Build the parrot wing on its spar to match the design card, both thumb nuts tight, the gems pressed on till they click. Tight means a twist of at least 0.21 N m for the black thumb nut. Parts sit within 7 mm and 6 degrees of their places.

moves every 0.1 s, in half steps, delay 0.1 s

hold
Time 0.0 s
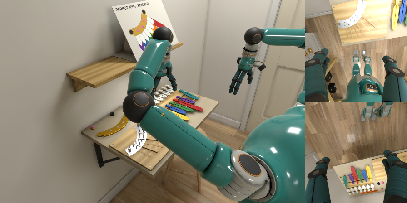C532 R604622473499600500424499436126t500425646i512574647m488574647e679571467 L508612440500600500576500565126t500575645i512426647m488426647e489585375

E492499
E476497
E463495
E465496
hold
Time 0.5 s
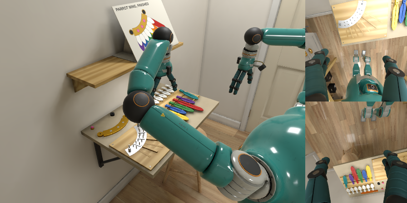C532 R604622473499600500424499436126t500425646i512574647m488574647e679571467 L508612440500600500576500565126t500575645i512426647m488426647e489585375

hold
hold
hold
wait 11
Rt500501500i500499500m500499500 L501500498
Rt500509500i500491500m500491500 L500502489
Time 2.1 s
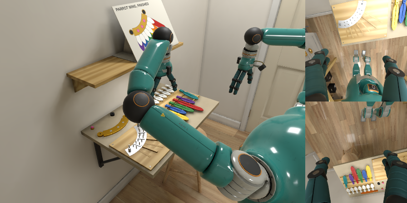C532 R604622473499600500424499436126t500425646i512574647m488574647e679571467 L508612440500600500576500565126t500575645i512426647m488426647e489585375

Rt500512500i500488500m500488500 L500502476e491494472
Rt500511500i500489500m500489500 L500504452e487480446
Rt500508499i500490499m500490499 L502506431e484476423
Rt500506500i500489500m500489500 L502510413e485474406
Rt500506500i500489500m500489500 L501512404e485488401
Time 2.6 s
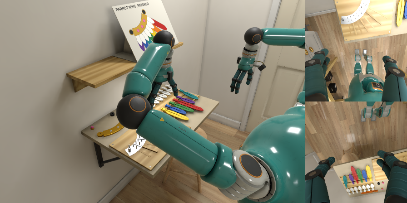C532 R604622473499600500424499436101t500440646i512558647m488558647e679571467 L508613428500600500576500565126t500575645i512426647m488426647e486581364

Rt500506500i500488500m500488500 L501510400e484502403
Rt500507500i500489496m500489496 L501512400
Rt500508499i500489491m500489491 L501510400
Rt500508500i500487485m500487485 L501512400
Rt500509497i500488488m500488488 L502510398
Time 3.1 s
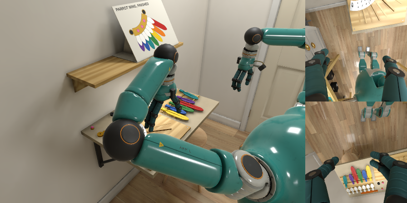C532 R604622473499600500424499436072t500450645i512539641m488539641e679571467 L509616401500600501576500565126t500575645i512426647m488426647e482582338

Rt500509493i500489492m500489492 L503510401
Rt500509490i500490497m500490497 L502510411
Rt500513487i500489499m500489499 L501510424
Rt500511490i500489500m500489500 L500506445
Rt500509494i500495500m500495500 L500504465
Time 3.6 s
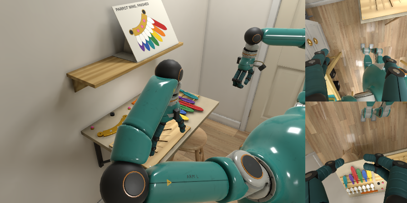C532 R604622473499600500424499436038t500467633i512522631m488522631e679571467 L509619377500600500576500565126t500575645i512426647m488426647e485589314

Rt500506498i500495500m500495500 L500502485
Rt500505500 L500500496
Rt500508500i500498500m500498500
hold
Rt500506500
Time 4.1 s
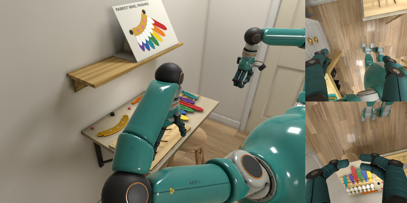C532 R604622473499600500424499436021t500478630i512516631m488516631e679571467 L509619374500600500576500565126t500575645i512426647m488426647e486591309

Rt500505500
R499500502t500501499i500498499m500498499
R495502506503500503500t500502500i500499500m500499500
R492506514506502505500i500501500m500501500
R488508523509504509500i500501500m500501500
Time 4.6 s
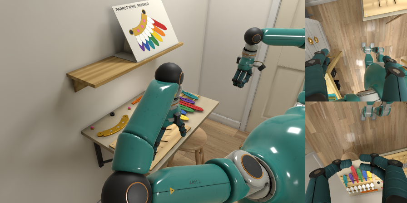C532 R603622474498600501423499436015t500483629i512515630m488515630e679571467 L509619374500600500576500565126t500575645i512426647m488426647e486591309

R482508529512504512500
R477510536515502515500e508502497
R475510541519502517500e511502496
R470506548523502521500e511506500
R467504555524502524500e513508501
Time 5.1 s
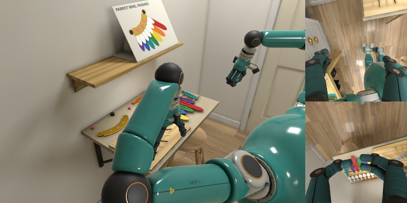C532 R598625484485598515422498438015t500483630i512516630m488516630e680572467 L509619374500600500576500565126t500575645i512426647m488426647e486591310

R463502558527498527500e513510501
R461498557529496528500e514512502
R458492556531492529500e514512502
R454488554532488532500e514512502
R452482549535484533500e516514503
